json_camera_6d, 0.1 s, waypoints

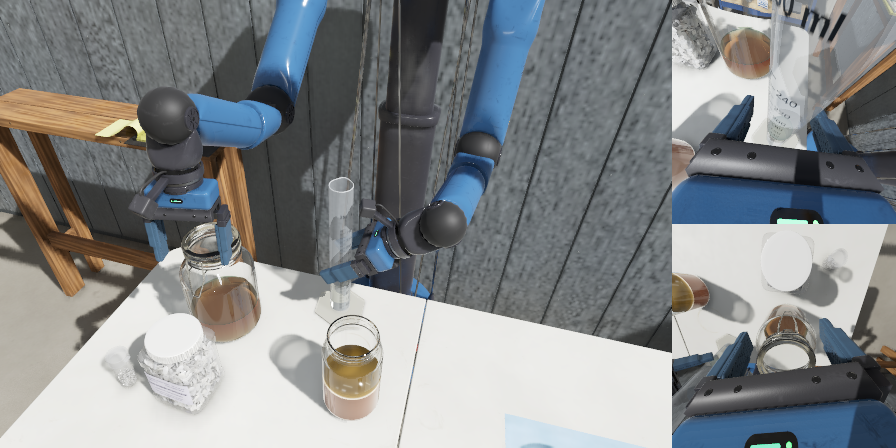R -227 46 714, -2 85 53, -100 -5 5, 94. L 1 68 852, -78 30 54, 30 -59 75, 80. Camera 710, 0 -79 -62
{"right": {"position": [-0.227, 0.046, 0.714], "rotation": [-0.073, 0.525, -0.848, -0.997, -0.053, 0.053], "gripper": 0.094}, "left": {"position": [0.001, 0.068, 0.852], "rotation": [-0.550, -0.749, -0.370, 0.295, -0.588, 0.753], "gripper": 0.080}}

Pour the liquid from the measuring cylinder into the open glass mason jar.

{"right": {"position": [-0.226, 0.046, 0.714], "rotation": [-0.073, 0.524, -0.848, -0.997, -0.054, 0.053], "gripper": 0.094}, "left": {"position": [0.000, 0.068, 0.852], "rotation": [-0.551, -0.748, -0.370, 0.288, -0.587, 0.757], "gripper": 0.040}}
